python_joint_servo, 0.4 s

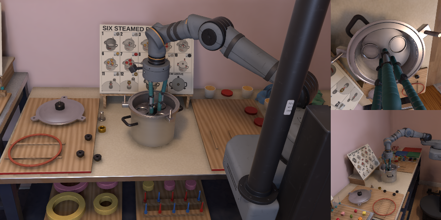R joints 5 -52 64 52 -21 76 89, 556 351 131, 0 -1 -100, -89 -45 0, 26. Torso joints 806. Base. Camera -600 474 864, 83 -12 -54, -10 -99 7
arm.servo_j([0.079, -0.900, 1.117, 0.910, -0.373, 1.320, 1.551])
arm.gripper.move(0.026)
torso.move(0.806)
base.move(0.000, 0.000, 0.000)

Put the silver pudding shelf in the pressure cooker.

arm.servo_j([0.083, -0.905, 1.137, 0.909, -0.365, 1.295, 1.561])
arm.gripper.move(0.022)
